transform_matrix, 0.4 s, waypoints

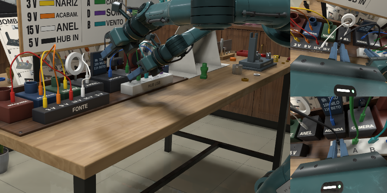R 601 178 71, 79 11 -60, 14 -99 0, 11. L 552 370 181, 80 -4 -60, -6 -100 0, 10. Base. Camera -235 1257 385, 56 -78 -27, -81 -59 3
right matrix: 0.591 0.139 0.795 0.601 0.087 -0.990 0.109 0.178 0.802 0.005 -0.597 0.071; gripper: 0.011
left matrix: 0.604 -0.056 0.795 0.552 -0.037 -0.998 -0.043 0.370 0.796 -0.003 -0.605 0.181; gripper: 0.010
base: 0.000 0.000 0.000

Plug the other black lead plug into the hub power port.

right matrix: 0.598 0.138 0.789 0.599 0.088 -0.990 0.107 0.178 0.797 0.005 -0.604 0.052; gripper: 0.000
left matrix: 0.604 -0.056 0.795 0.552 -0.036 -0.998 -0.043 0.371 0.796 -0.003 -0.605 0.181; gripper: 0.000
